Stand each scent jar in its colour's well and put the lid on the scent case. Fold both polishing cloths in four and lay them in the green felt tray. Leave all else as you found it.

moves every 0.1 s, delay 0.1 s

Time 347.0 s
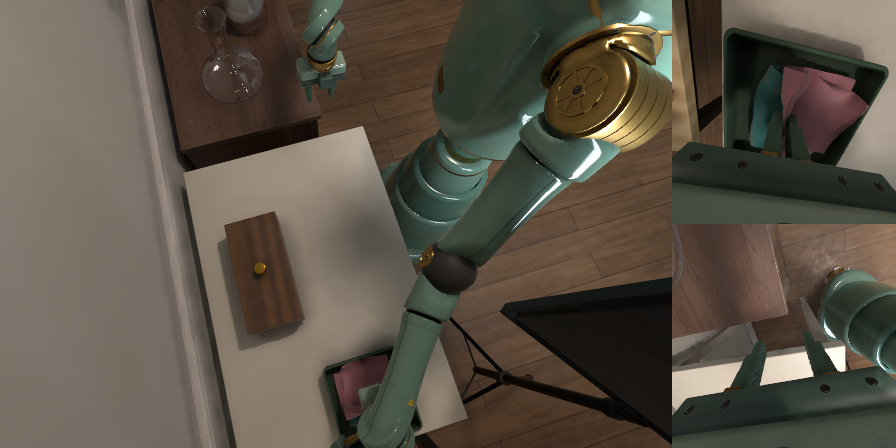C574 R491710398493600498596507528049e516615456 L523721207500600500473500596006e552652271

L503503493
L502501496
hold
hold
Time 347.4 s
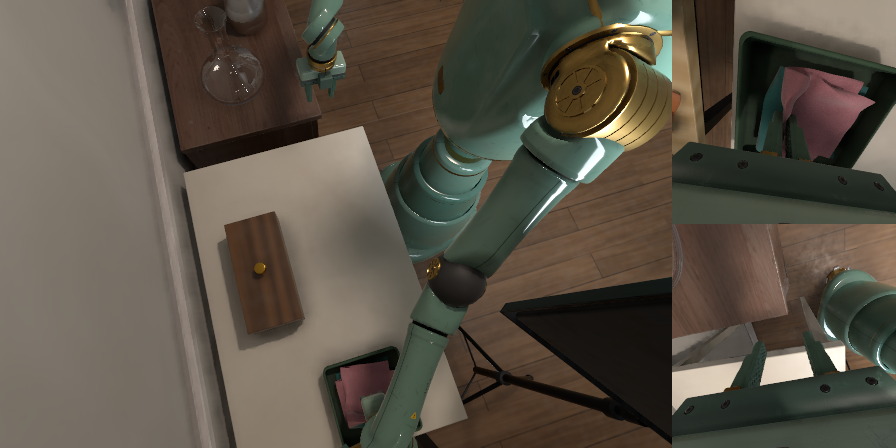C574 R491710398493600498596507528049e516615456 L524722204500600500473500596006e553651268

hold
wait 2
L500501500500500500508
L500501499500500500514
L501501497
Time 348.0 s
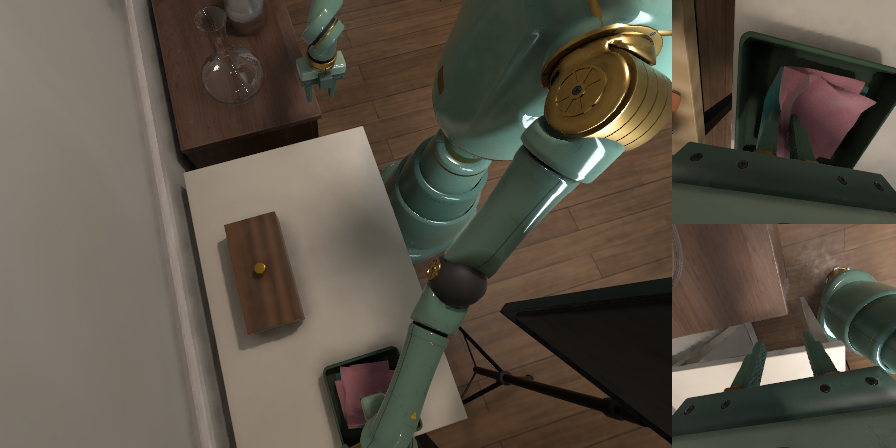C574 R491710398493600498596507528049e516615456 L524723204500600500473500596020e553650268

L502500495500500500503
L502500494
L502500493
L502500493
